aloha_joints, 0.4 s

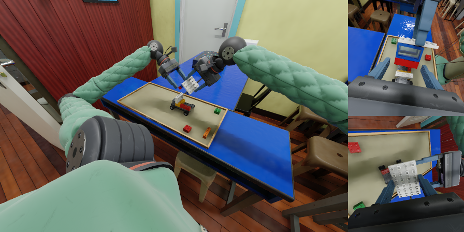R joints 88 -5 -76 100 94 -64 -97, 476 448 948, -23 60 -76, -27 71 65, 63. L joints 136 113 -115 125 125 -82 128, 468 528 926, 28 -72 -64, -95 -32 -5, 82. Torso joints 453. Camera 106 76 1218, 42 60 -68, 82 -58 0
[2.376, 1.977, -2.005, 2.184, 2.182, -1.424, 2.240, 0.75, 1.531, -0.084, -1.330, 1.750, 1.648, -1.116, -1.689, 0.57, 0.453]

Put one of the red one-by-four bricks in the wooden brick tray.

[2.361, 1.970, -2.021, 2.199, 2.169, -1.394, 2.238, 0.75, 1.532, -0.084, -1.330, 1.750, 1.648, -1.116, -1.689, 0.48, 0.453]
